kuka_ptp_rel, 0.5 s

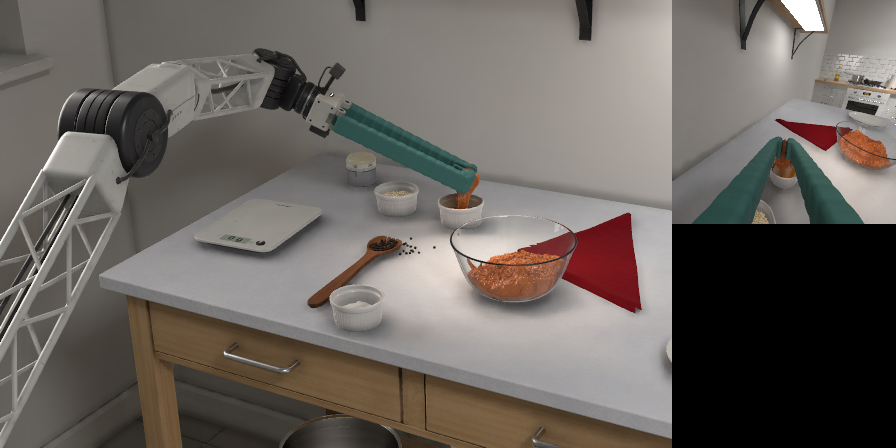R joints -10 53 48 -65 76 -84, 1277 -155 93, 31 -84 -45, -94 -34 0, 7. Torso joints 180. Camera -502 -1046 830, 77 51 -38, 53 -84 -5

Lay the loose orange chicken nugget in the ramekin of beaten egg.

PTP_REL {A1 -0.07, A2 1.62, A3 -1.56, A4 -0.08, A5 0.12, A6 0.03}
GRIP(47.2)
